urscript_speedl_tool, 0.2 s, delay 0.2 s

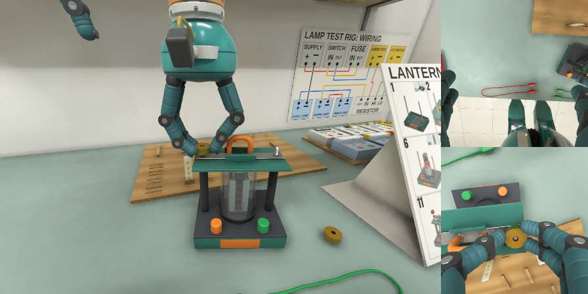R -26 100 237, 0 100 0, -100 0 5, 17, tips 0 -18 145, 12 15 145, -12 16 146. L -221 -44 211, 0 100 0, 96 0 27, 126, tips 0 75 145, 12 -74 147, -12 -74 147. Base. Head -16 24. Camera 1078, 0 41 91, 100 0 0

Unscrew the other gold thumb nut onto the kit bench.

speedl(in_tool([-0.004, 0.001, -0.001, 0.00, 0.00, -2.25]), a=5) # right
rq_move(251) # right
set_thumb([0.000, 0.000, 0.000]) # right
set_index([0.000, 0.000, 0.000]) # right
set_middle([0.000, 0.000, 0.000]) # right
speedl(in_tool([0.000, 0.000, 0.000, 0.00, 0.00, 0.00]), a=5) # left
rq_move(0) # left
set_thumb([0.000, 0.000, 0.000]) # left
set_index([0.000, 0.000, 0.000]) # left
set_middle([0.000, 0.000, 0.000]) # left
set_base([0.000, 0.000, 0.00])
set_head([0.00, 0.00])
